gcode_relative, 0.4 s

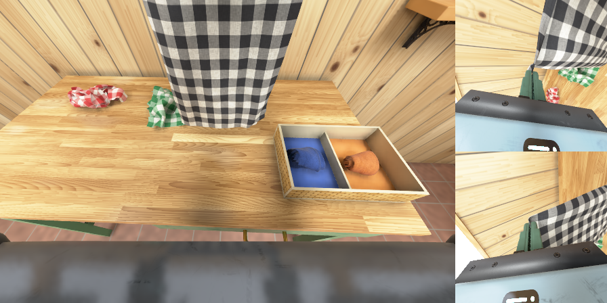R 600 -127 1294, 86 0 -50, -50 0 -86, 2. L 604 172 1291, 86 0 -50, -50 1 -86, 1. Base. Head 0 55. Camera 205 0 1242, 57 0 -82, 0 -100 0

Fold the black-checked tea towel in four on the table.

T1 G91 G1 X0.0 Y0.0 Z0.0 A0.0 B0.0 C0.0 S0.0
T2 G91 G1 X0.0 Y0.0 Z0.0 A0.0 B0.0 C0.0 S0.0
